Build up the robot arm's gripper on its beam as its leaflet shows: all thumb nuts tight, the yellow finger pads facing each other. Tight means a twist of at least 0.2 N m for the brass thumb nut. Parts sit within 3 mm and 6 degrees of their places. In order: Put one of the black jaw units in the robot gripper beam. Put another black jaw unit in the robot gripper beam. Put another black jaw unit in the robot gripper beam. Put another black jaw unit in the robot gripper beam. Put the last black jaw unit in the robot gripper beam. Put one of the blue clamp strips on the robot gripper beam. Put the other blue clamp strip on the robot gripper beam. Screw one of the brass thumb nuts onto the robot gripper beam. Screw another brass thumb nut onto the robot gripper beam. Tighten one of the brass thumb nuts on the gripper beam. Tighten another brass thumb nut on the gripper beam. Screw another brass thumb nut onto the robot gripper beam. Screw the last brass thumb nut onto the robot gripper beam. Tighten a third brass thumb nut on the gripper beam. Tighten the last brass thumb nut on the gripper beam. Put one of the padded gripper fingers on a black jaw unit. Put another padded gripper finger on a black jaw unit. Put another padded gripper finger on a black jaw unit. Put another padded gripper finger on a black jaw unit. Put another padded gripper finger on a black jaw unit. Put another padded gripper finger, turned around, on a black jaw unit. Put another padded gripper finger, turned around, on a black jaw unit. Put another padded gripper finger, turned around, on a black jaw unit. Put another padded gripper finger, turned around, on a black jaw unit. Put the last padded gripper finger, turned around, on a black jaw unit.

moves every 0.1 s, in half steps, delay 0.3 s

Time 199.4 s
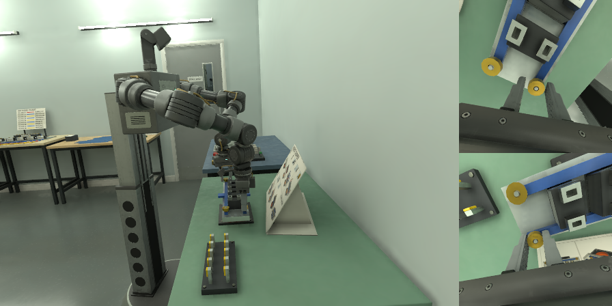C513 R509610486500600500521500598024e466511456 L490610571500600500407500464034e510515622

R500500500500618500500 L500498500500382500500e500500500
R500500500500616500500 L498500501500382500500e500500500
R500500500500616500500e498508501 L500500500500382500500e499498498
R500500500500618500500e501500502 L500500500500384500500e501496498
R500500500500618500500 L500500500500384500500
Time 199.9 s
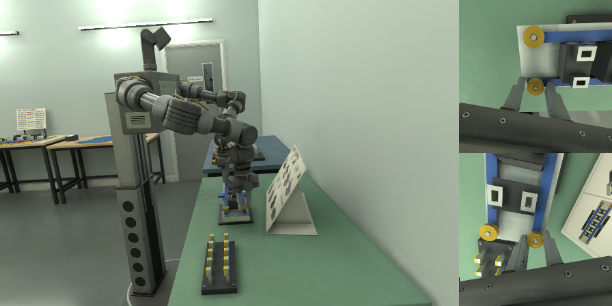C513 R509611486500600500595500530024e463516456 L490610571500600500485500401034e510515622

R500500500500616500500e502500501 L498500501500384500500e500502500
R500500500500616500500 L498500501500382500500e500500500
R500500500500618500500e502496501 L500500500500382500500e501492496
R500500500500618500500e502496501 L500500500500384500500
R500500500500616500500 L502498499500384500500e500498500
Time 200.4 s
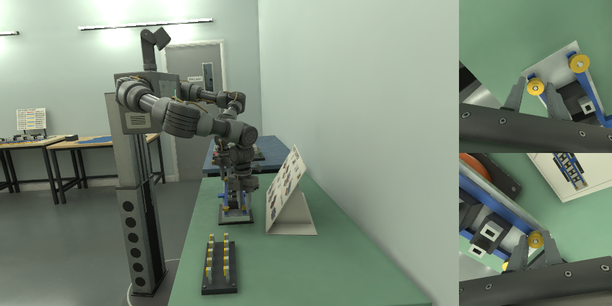C513 R509611486500600500574500432024e463518455 L490610571499600500579500438034e510516622

R500500500500618500500 L500500500500382500500e501502502
R500500500500610500500 L500500500500390500500
R500500500500572500500 L498500501500428500500
hold
hold
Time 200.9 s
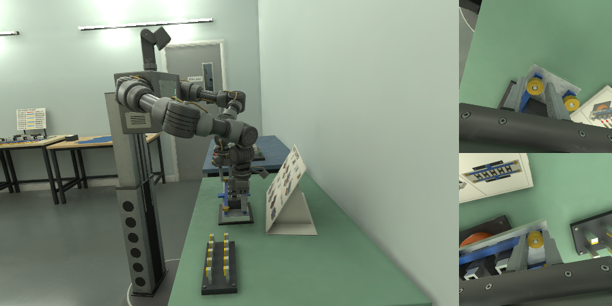C513 R509611486500600500477500403024e462519455 L490610571500600500592500538034e510515622

hold
R500500500500500500515 L500500500500500500466
R500500500500500500510
hold
hold
hold
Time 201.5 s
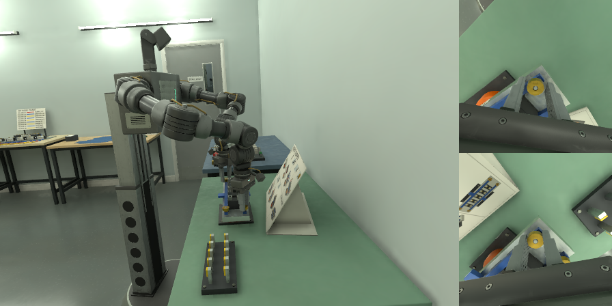C513 R509611486500600500448500415024e462521456 L490610571500600500576500565034e510517623

hold
hold
hold
R501500502500492500500 L500500500500508500500
R501500502500452500500 L500500500500548500500
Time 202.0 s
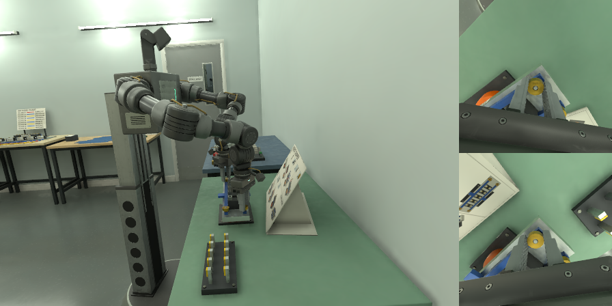C513 R509611486500600500448500415034e462521456 L490610571500600500576500565024e510517623

R500498500500408500500e506482500 L500500500500590500500e503476489
R500498500500386500500 L500500500500612500500
R500500500500382500500 L500500500500616500500
R498502501500382500500 L500500500500618500500e499470482
R500500500500382500500 L500500500500618500500
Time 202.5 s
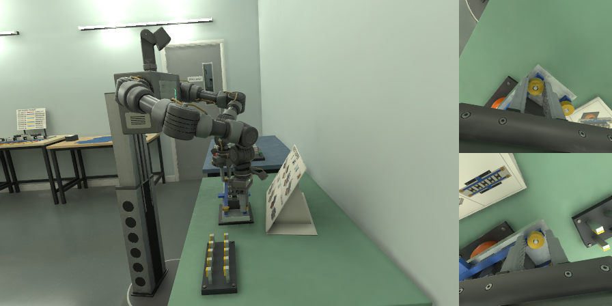C513 R509611486500600500478500402034e463519456 L490610571500600500593500538024e510515622

R500498500500382500500e511478503 L500500500500616500500
R500500500500380500500 L500500500500616500500
R501498502500380500500 L500500500500618500500e497488488
R500500500500380500500 L500500500500618500500e498494494
R500500500500382500500 L500500500500618500500e499500498
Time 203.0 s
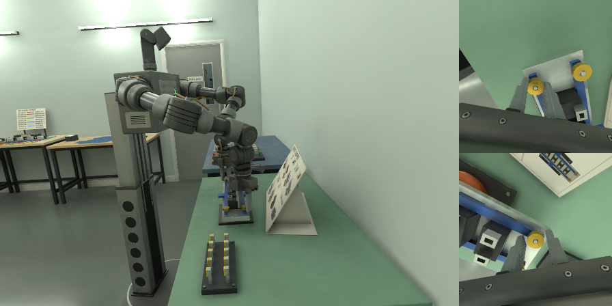C513 R509611486500600500575500433034e464514456 L490610571500600500579500438024e510508618

R499500498500382500500 L500500500500618500500e498500494
R500498500500382500500 L500500500500618500500e500502500
R500500500500382500500 L502500499500618500500e499498496
R500500500500380500500e513474509 L502500499500618500500e499500498
R500500500500380500500 L502500499500618500500e501502502
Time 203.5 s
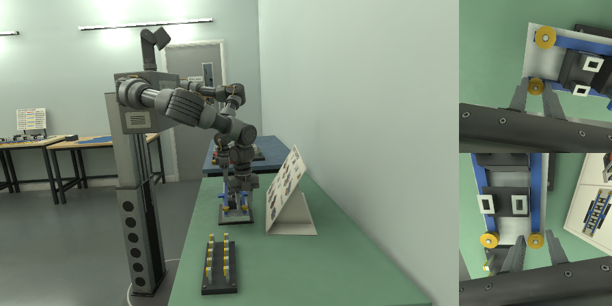C513 R509611486500600500594500534034e467509457 L490610571500600500485500401024e510505617

R500498500500382500500 L502500499500616500500e500502500
R500500500500382500500e503490503 L500500500500618500500e499504498
R500500500502382499500 L500500500500618500500e499498498
R500500500502382499500e498502499 L500500500500618500500e499502498
R500498500500382500500 L500500500500616500500e499498498
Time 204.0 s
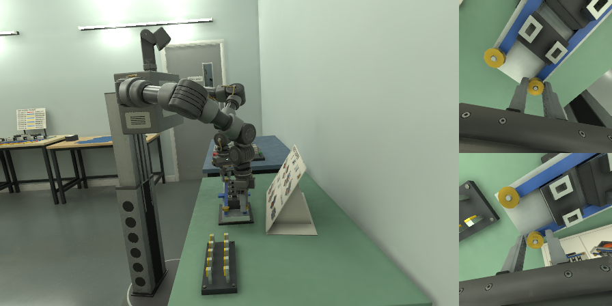C513 R509611486500600500515500599034e470503459 L490610571500600500406500465024e510506617

R500500500500388500500e498504499 L500500500500618500500e501504502
R500500500500428500500 L500500500500616500500
L500500500500616500500e501502502
R500500500500496500500 L500500500500618500500
L500500500500610500500
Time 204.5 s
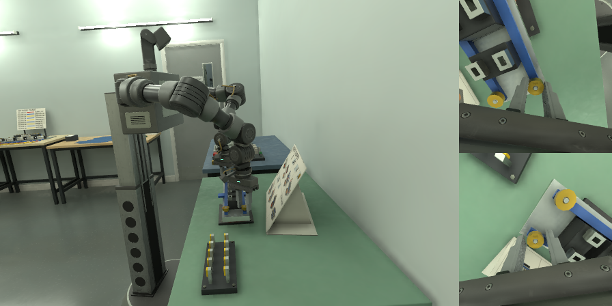C513 R509611486500600500421500562034e470502459 L490610571500600500424500565024e510506617

L500500500500570500500
L500500500500528500500
hold
hold
R500498500500500500466 L500500500500500500515
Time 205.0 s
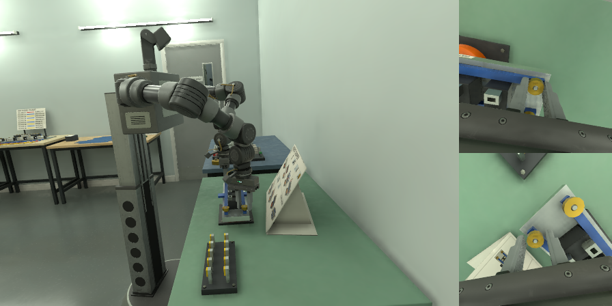C513 R509611486500600500414500552034e470503459 L490611571500600500506500600024e510503615

L500500500500500500510
hold
hold
R500500500
hold
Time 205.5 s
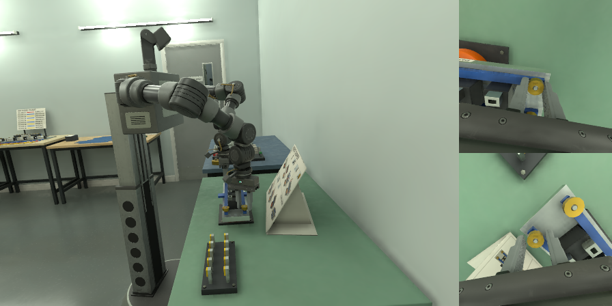C513 R509611486500600500414500552027e470503459 L490611571500600500508500600031e510503615

R500500500500508500500 L500500500500492500500
R500500500500546500500 L500500500500452500500
R500500500500588500500 L500500500500408500500
R500500500500610500500 L498500501500386500500
R500500500500614500500 L498500501499382498500
R500500500500614500500 L500500500499382498500
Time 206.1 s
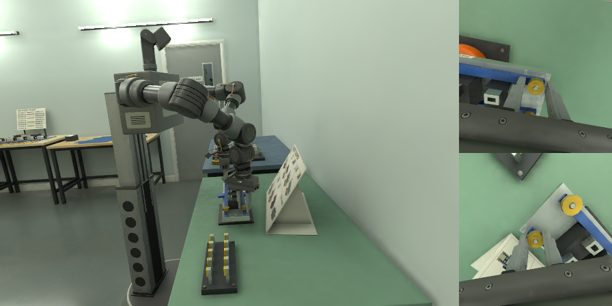C513 R509611486500600500422500562024e469503458 L490611571500600500495500600034e510504616

R500500500500614500500 L500500500500382500500
R500500500500614500500 L500500500500382500500
R500500500500614500500 L501500502500382500500
R500500500500614500500 L500500500500382500500e499512504
R500500500500614500500e496514501 L498502501500380500500e500504500
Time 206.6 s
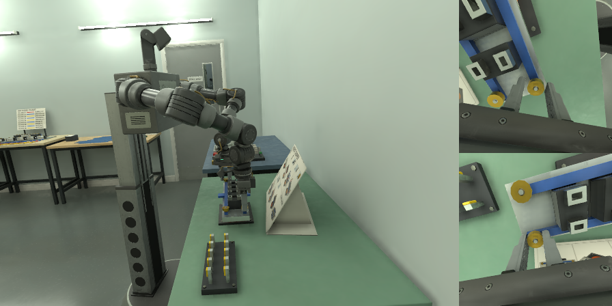C513 R509611486500600500512500599024e466510456 L490610571500600500411500545034e510512620

R500500500500614500500 L500500500499380498500e498496494
R500500500500614500500 L498500501499382498500
R501500502500616500500 L500498500500382500500e499500498
R501500502500610500500 L500500500500382500500e500500500
R501500502500584500500 L500500500500382500500e501492496
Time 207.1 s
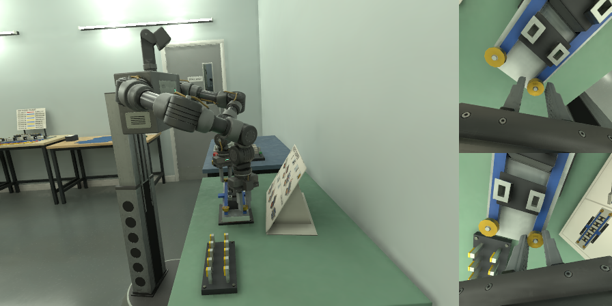C513 R509611486500600500591500541024e464514456 L490611571500600500418500443034e510515622

R501500502500556500500 L498500501500382500500e500500500
R501500502500542500500 L501500502500380500500e501494498
R501500502500538500500e502496501 L501500502500382500500
R500500500500536500500e506488500 L500500500500382500500e499504502
R500500500500538500500 L500500500500380500500e500500500
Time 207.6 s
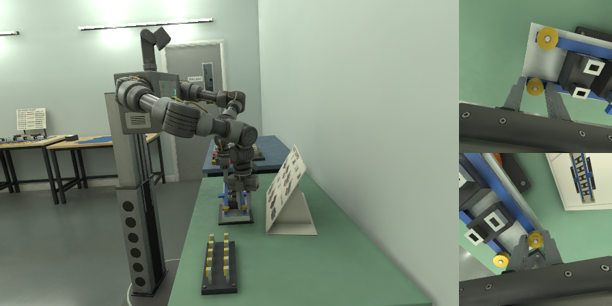C513 R509611486500600500592500460024e463518455 L490611571500600500510500401034e510515622

R501500502500538500500 L500500500500382500500e501494498
R501500502500538500500 L500498500500388500500e500498500
R501500502500538500500 L500500500500428500500
R501500502500538500500 L501500502500472500500
R501500502500530500500
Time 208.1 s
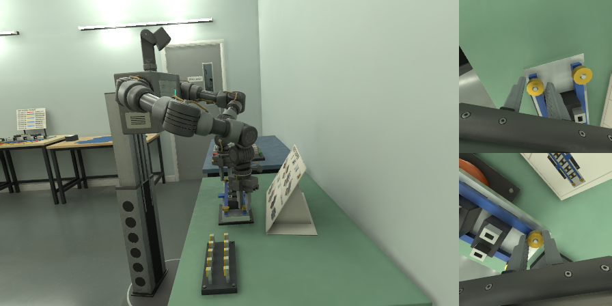C513 R509611486500600500573500432024e463518455 L490611571500600500592500461034e510515622

R500500500500520500500e502496499
R500500500500494500500 L500500500500500500500
hold
hold
hold
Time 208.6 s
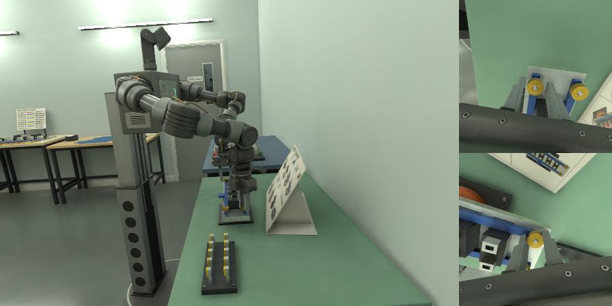C513 R509611486500600500553500415024e463518456 L490611571500600500600500492034e510516622

hold
L500500500500500500466
hold
hold
hold
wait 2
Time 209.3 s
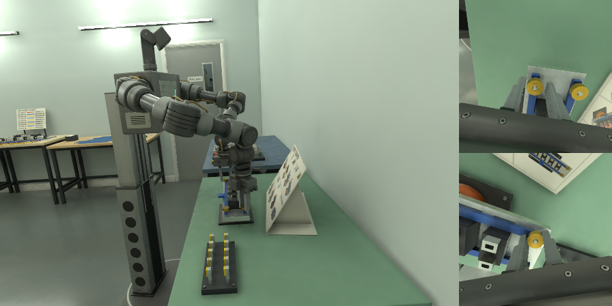C513 R509611486500600500556500417024e463518456 L490611571500600500600500492033e510516622

L501500502500518500500
L501500502500560500500
L501500502500598500500
L501500502500614500500e502466485
L501500502500616500500
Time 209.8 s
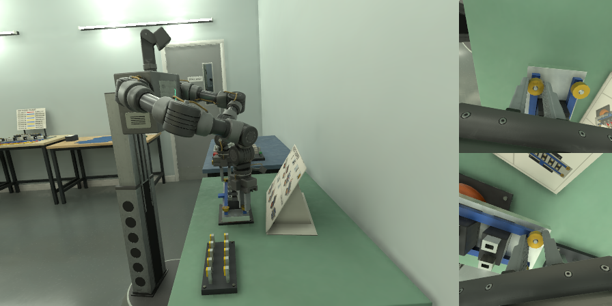C513 R509611486500600500557500418024e463518456 L490611571499600500599501483024e510516622

L501500502500618500500
L502500501500616500500
L502500501500616500500
L502500501500618500500e497488488
Re498506501 L502500499500618500500e498498499
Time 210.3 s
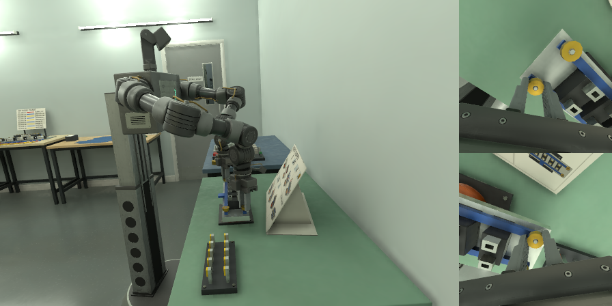C513 R509611486500600500557500418024e463518456 L490611571500600500538500408024e510509618

L502500499500616500500e500498500
L502500499500616500500e499500498
L502500499500618500500e499498498
L502500499500618500500e500500500
L502500499500604500500e500502500
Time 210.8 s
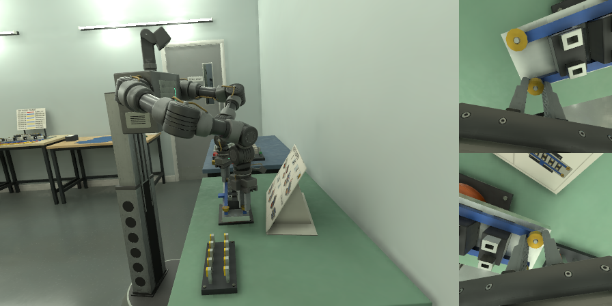C513 R509611486500600500557500418024e463518456 L490611571500600500439500421024e510506617

L502500499500576500500
L502500499500552500500
L502500499500540500500e502504506
L502500499500538500500e503512510
L502500499500538500500
